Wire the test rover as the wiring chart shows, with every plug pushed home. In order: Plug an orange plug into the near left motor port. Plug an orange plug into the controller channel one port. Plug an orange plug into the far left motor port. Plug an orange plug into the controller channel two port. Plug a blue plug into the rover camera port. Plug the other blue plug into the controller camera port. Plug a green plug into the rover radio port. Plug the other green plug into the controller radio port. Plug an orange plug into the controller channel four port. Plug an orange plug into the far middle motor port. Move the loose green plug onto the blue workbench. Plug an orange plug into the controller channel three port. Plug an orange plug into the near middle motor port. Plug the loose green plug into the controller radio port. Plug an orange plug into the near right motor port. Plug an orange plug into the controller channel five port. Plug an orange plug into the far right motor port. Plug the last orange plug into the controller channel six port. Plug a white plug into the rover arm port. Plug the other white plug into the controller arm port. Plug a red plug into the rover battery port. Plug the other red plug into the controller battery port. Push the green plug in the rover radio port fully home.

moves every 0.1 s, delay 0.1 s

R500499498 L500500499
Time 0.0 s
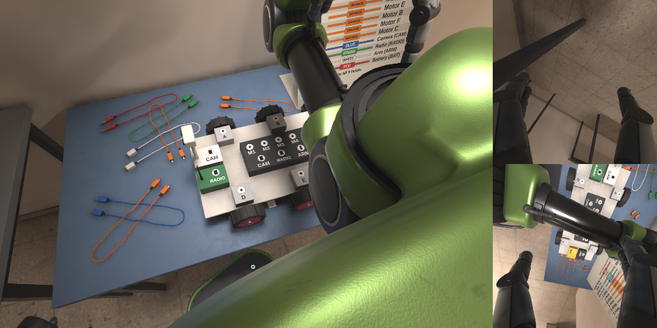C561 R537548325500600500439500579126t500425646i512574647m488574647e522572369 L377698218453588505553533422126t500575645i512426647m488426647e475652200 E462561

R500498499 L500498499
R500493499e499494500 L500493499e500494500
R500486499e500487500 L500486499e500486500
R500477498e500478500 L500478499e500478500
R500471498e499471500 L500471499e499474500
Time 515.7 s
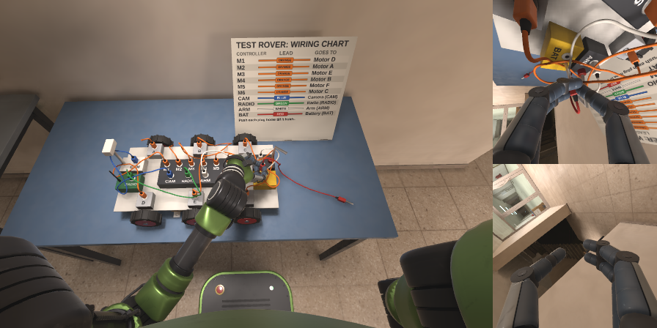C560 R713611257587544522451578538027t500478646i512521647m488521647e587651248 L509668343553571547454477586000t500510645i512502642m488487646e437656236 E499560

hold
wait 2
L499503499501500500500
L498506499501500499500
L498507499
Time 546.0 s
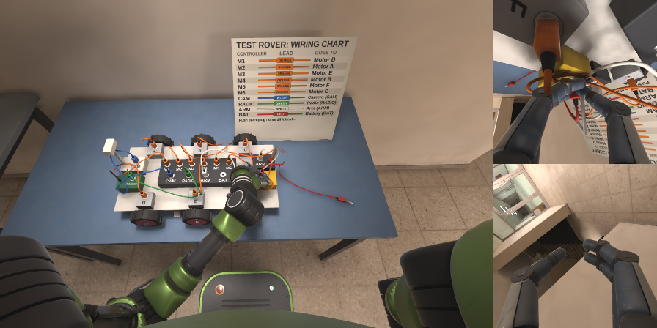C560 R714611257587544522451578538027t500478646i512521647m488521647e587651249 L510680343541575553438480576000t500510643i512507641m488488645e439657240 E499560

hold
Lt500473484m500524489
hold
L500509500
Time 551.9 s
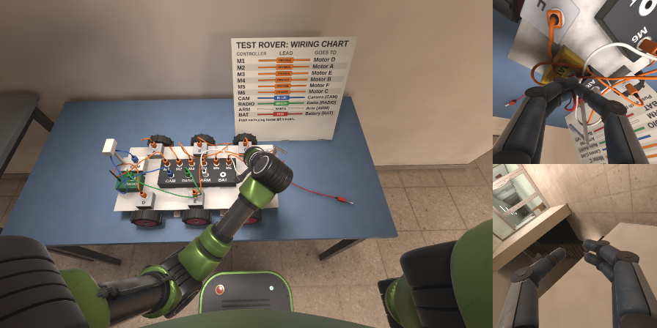C560 R713611257587544522451578538027t500478646i512521647m488521647e587651249 L511675344513595527441485579000t500507645i512497644m488491647e457655258 E499560

L498511500
hold
L497512500
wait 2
L498511500
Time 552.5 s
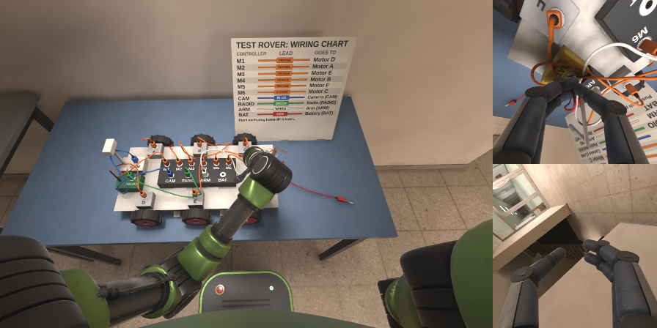C560 R713611257587544522451578538027t500478646i512521647m488521647e587651249 L511675344513595528441485580000t500507645i512497644m488491647e456655258 E499560

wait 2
L498505500
L498501500i500516491
L498500501t500482489i500509495m500517492
Lt500499497i500494500m500503497
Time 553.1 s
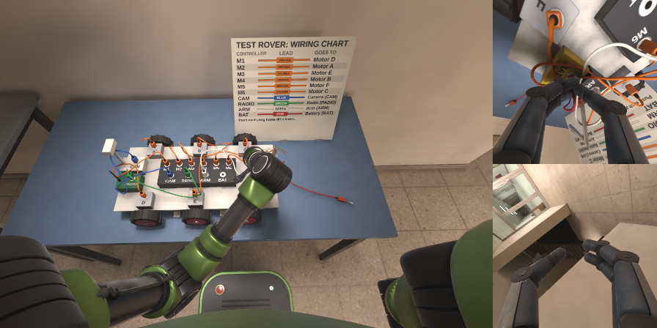C560 R713611257587544522450578538027t500478646i512521647m488521647e587651248 L511675344513595527441485580000t500506644i512501643m488490647e456655258 E499560

Lt500512501i500482504m500493499
L499501499t500515502i500481504m500492500
Li500480504m500491500
Lt500506501i500490502
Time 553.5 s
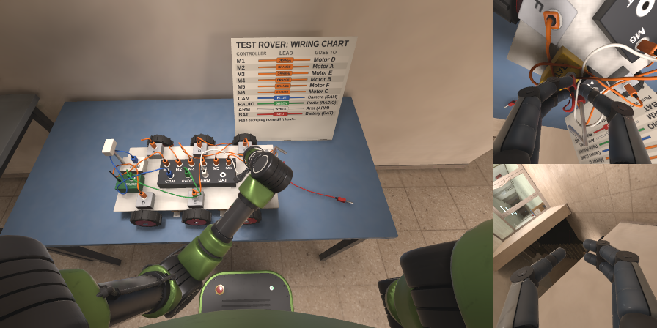C560 R713610257587544522451578538027t500478646i512521647m488521647e587651248 L510675344512596527441485580014t500517645i512486646m488484646e457655258 E499560

Li500497500m500498500
L499499499t500504500i500497500m500496500
L498497498
L496495497
L493491496
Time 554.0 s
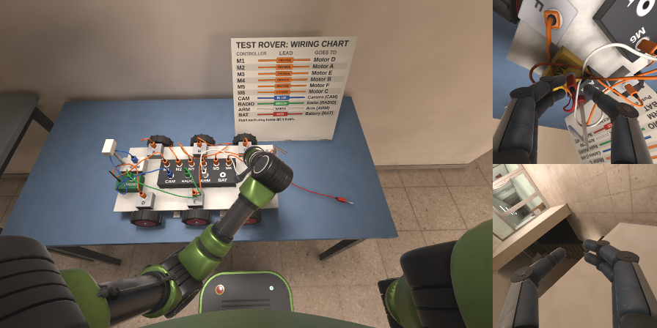C560 R713611257587544522451578538027t500478646i512521647m488521647e587651248 L510675343512596527442485580028t500523646i512478647m488478646e457655258 E499560

L490488495t500501500
L488484494
L486482493
L486482493
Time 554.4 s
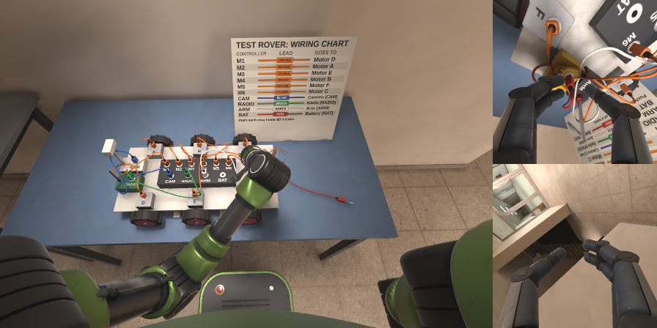C560 R713611257587544522451578538027t500478646i512521647m488521647e587651248 L508671342512596527442485580030t500524646i512477647m488477646e456655257 E499560

L487484493
L490488495
L493491496
hold
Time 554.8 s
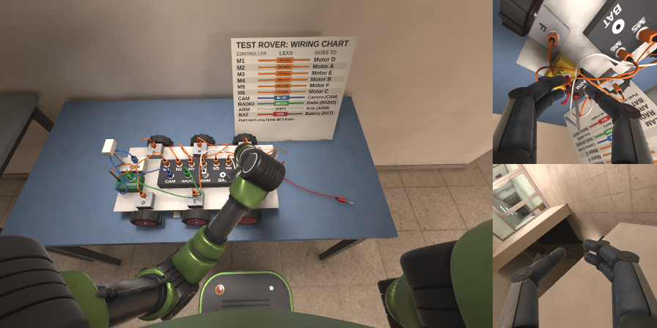C560 R713611257587544522451578538027t500478646i512521647m488521647e587651248 L504666340512596527442485580030t500524646i512477647m488477646e455655256 E499560

L497497498
hold
hold
hold
L503504499504500496500t500499500i500501500
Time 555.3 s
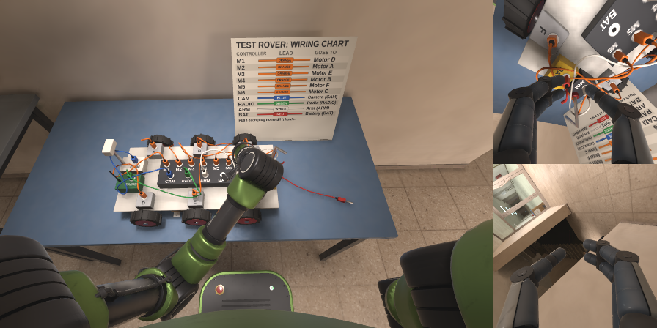C560 R713611257587544522451578538027t500478646i512521647m488521647e587651248 L503665340512596527441485580030t500524646i512477647m488477646e455655256 E499560

L506510499509500491500t500495498i500503499m500503499
L509517499514500486500t500499500i500501500m500500501
L510521499516499482500t500496499i500503500m500503500
L510520499516500483500t500501501i500500501m500500501
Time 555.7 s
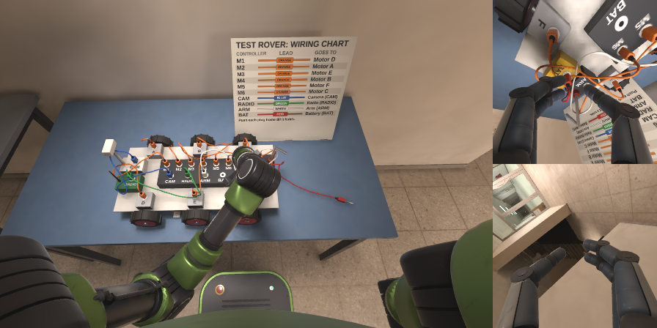C560 R713611257587544522450578538027t500478646i512521647m488521647e587651248 L505668340518592534440483578026t500521645i512479646m488478646e451656252 E499560

L509517499513500485500
L507515500509500490500i500499500
L505514502
L503513503
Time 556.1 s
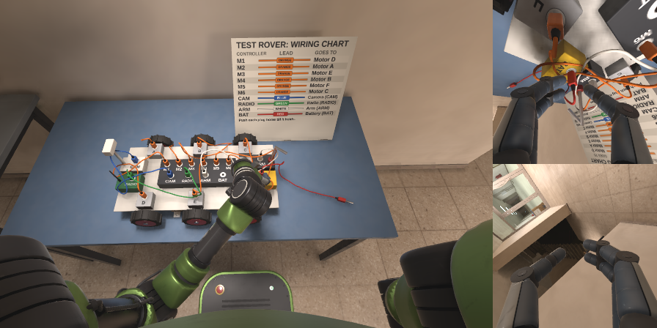C560 R713611257587544522451578538027t500478646i512521647m488521647e587651248 L509674341534581548437482575026t500522646i512479647m488478647e442657243 E499560

L501512503
L500510503
L500508502
hold
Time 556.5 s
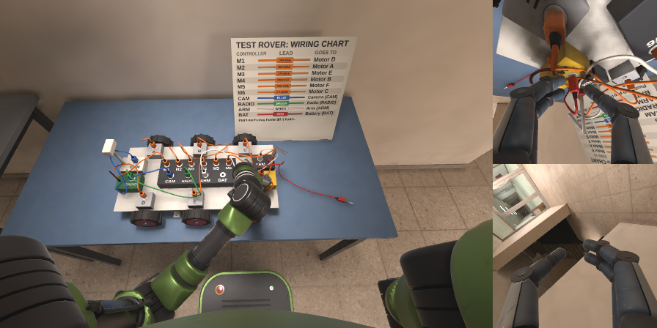C560 R713611257587544522451578538027t500478646i512521647m488521647e587651248 L510678342534580548437482575027t500522646i512478647m488478647e442657243 E499560

L500502500t500495500i500504500m500505500
Li500505500m500506500
Lt500494500i500505500m500506500
Lt500494500i500505500m500506500
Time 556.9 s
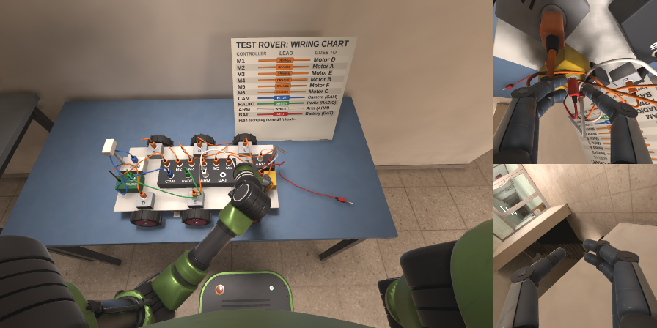C560 R713611257587544522451578538027t500478646i512521647m488521647e587651248 L510679343534580548437482575019t500518646i512482647m488482647e442657243 E499560

Lt500494500i500505500m500506500
Lt500494500i500505500m500506500
Lt500494500i500505500m500504499
Lt500500499i500505500m500501499
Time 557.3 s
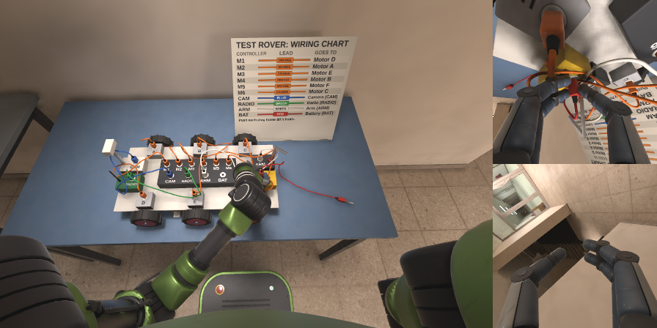C560 R713611257587544522451578538027t500478646i512521647m488521647e587651248 L510679343534580548437482575009t500513646i512487647m488487648e442657243 E499560

Lt500500499i500505500
Li500505500
Li500506500
Lt500487495i500509496m500511496
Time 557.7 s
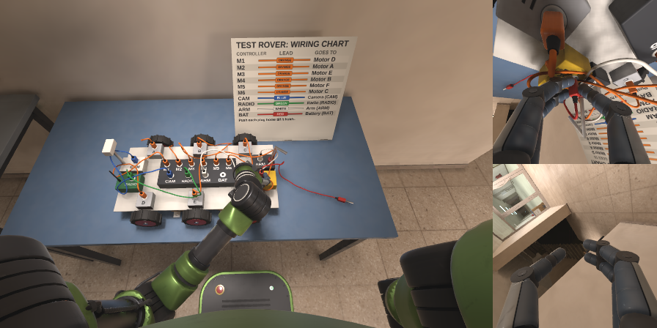C560 R713611257587544522450578538027t500478646i512521647m488521647e587651248 L510679342534581548437482575007t500513646i512492647m488486647e442657243 E499560

Lt500476487i500517490m500520491
Lt500468480i500524485m500527486
Li500521488
L500499500501500500500t500472482i500516491m500528485
